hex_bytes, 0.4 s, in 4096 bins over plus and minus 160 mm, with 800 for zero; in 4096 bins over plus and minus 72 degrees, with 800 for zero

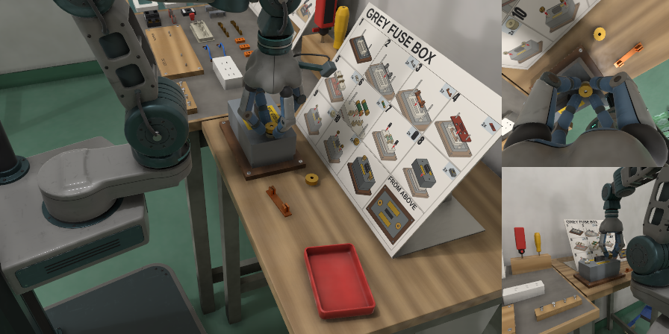R 40 530 743, 0 100 0, -89 0 -46, 28, tips 0 -23 157, 24 0 158, 0 24 157, -24 0 157. Base. Camera 633, 0 65 76, 100 0 0

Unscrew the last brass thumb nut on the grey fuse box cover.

8037F48077FE802567F658008457DB7888007C48007907C386F8007C3800800800
